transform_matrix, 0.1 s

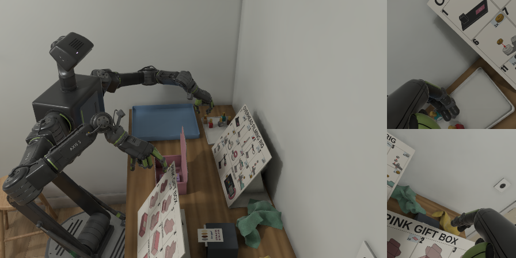R 452 -298 333, 21 0 -98, 98 0 21, 96, tips 15 -12 123, 23 106 124, 6 106 125, -10 40 66, -21 39 60. L 519 377 171, -6 16 -99, -94 -34 0, 30, tips 15 -25 124, 24 -69 125, 6 -69 125, -10 -40 66, -21 -39 60. Base. Camera 784 -1213 1142, -16 81 -56, 98 21 3
right matrix: -0.003 0.978 0.210 0.452 1.000 0.003 0.000 -0.298 0.000 0.210 -0.978 0.333; gripper: 0.096; thumb: 0.015 -0.012 0.123; index: 0.023 0.106 0.124; middle: 0.006 0.106 0.125; ring: -0.010 0.040 0.066; little: -0.021 0.039 0.060
left matrix: 0.339 -0.939 -0.058 0.519 -0.925 -0.344 0.161 0.377 -0.171 -0.001 -0.985 0.171; gripper: 0.030; thumb: 0.015 -0.025 0.124; index: 0.024 -0.069 0.125; middle: 0.006 -0.069 0.125; ring: -0.010 -0.040 0.066; little: -0.021 -0.039 0.060
base: 0.000 0.000 0.000

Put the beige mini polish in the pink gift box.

right matrix: -0.003 0.978 0.210 0.452 1.000 0.003 0.000 -0.298 -0.001 0.210 -0.978 0.332; middle: 0.005 0.106 0.125
left matrix: 0.480 -0.874 -0.083 0.518 -0.861 -0.487 0.150 0.423 -0.172 0.000 -0.985 0.151; gripper: 0.032; thumb: 0.015 -0.024 0.124; index: 0.024 -0.071 0.125; middle: 0.006 -0.070 0.125
